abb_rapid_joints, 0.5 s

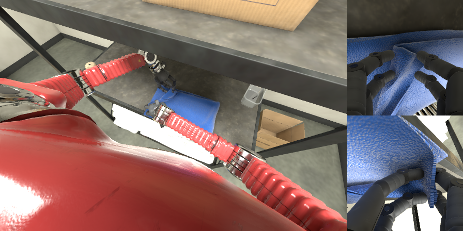R joints 32 -7 -83 82 5 -58 -42, 359 279 902, 43 53 -74, -70 71 10, 0, tips 19 19 134, 18 31 147, -18 32 147, -18 25 128. L joints 35 45 -46 84 -101 69 -65, 510 250 918, 8 -46 -88, 5 -88 47, 33, tips 19 25 147, 18 -24 147, -18 -24 147, -18 24 147. Torso joints 610. Head 25 63. Camera 71 26 1514, 41 19 -89, 42 -91 0
T_ROB_R: MoveAbsJ [31.8,-7.1,-82.8,82.4,4.8,-58.1,-41.8], vmax, fine, tool0;
T_ROB_R: g_MoveTo 0.0;
T_ROB_R: Set_thumb [19.3,18.9,133.7];
T_ROB_R: Set_index [18.4,31.3,147.1];
T_ROB_R: Set_middle [-18.4,32.5,147.1];
T_ROB_R: Set_ring [-18.4,25.3,128.1];
T_ROB_L: MoveAbsJ [35.0,45.5,-46.5,84.5,-101.0,69.5,-65.5], vmax, fine, tool0;
T_ROB_L: g_MoveTo 32.7;
T_ROB_L: Set_thumb [18.7,24.6,146.9];
T_ROB_L: Set_index [18.4,-24.2,147.0];
T_ROB_L: Set_middle [-18.4,-23.8,147.3];
T_ROB_L: Set_ring [-18.4,24.2,146.7];
Set_torso [610.3];
Set_head [24.5,63.0];

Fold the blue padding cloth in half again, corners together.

T_ROB_R: MoveAbsJ [31.8,-7.2,-82.8,82.3,4.9,-58.1,-41.8], vmax, fine, tool0;
T_ROB_R: Set_thumb [18.4,24.6,130.8];
T_ROB_R: Set_index [18.4,-2.8,132.6];
T_ROB_R: Set_middle [-18.4,-3.1,132.6];
T_ROB_R: Set_ring [-18.4,33.9,123.3];
T_ROB_L: MoveAbsJ [35.6,47.9,-45.3,85.7,-98.9,71.2,-66.0], vmax, fine, tool0;
T_ROB_L: g_MoveTo 45.4;
T_ROB_L: Set_thumb [18.7,30.3,146.9];
T_ROB_L: Set_index [18.4,-30.7,147.1];
T_ROB_L: Set_middle [-18.4,-30.1,147.3];
T_ROB_L: Set_ring [-18.4,30.7,146.8];
Set_head [24.6,63.0];
